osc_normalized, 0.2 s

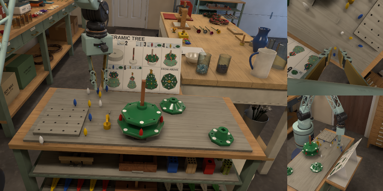R 660 -208 87, -2 -1 -100, -45 89 0, 28. Camera -282 -390 613, 85 -3 -52, 0 -100 6

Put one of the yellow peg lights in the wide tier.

[0.003, 0.001, -0.009, -0.002, 0.001, -0.010, 0.68]
